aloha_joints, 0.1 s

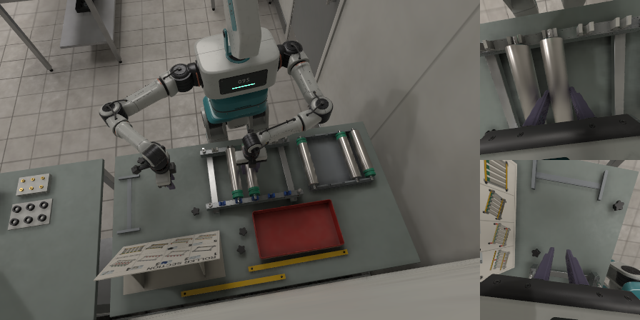R joints 90 72 -77 104 -87 103 -51, 420 -390 1018, -1 0 -100, -99 11 1, 30. L joints 90 6 -95 89 90 -85 -103, 414 -44 921, 0 0 -100, 11 99 0, 49. Torso joints 381. Base. Camera 914 -221 2127, -42 11 -90, 27 96 -1
[1.577, 0.097, -1.658, 1.557, 1.578, -1.483, -1.796, 0.39, 1.565, 1.256, -1.336, 1.818, -1.512, 1.800, -0.894, 0.23, 0.381, 0.000, 0.000, 0.000]

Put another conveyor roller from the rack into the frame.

[1.574, 0.097, -1.659, 1.557, 1.575, -1.482, -1.796, 0.31, 1.565, 1.258, -1.336, 1.820, -1.512, 1.799, -0.894, 0.23, 0.381, 0.000, 0.000, 0.000]
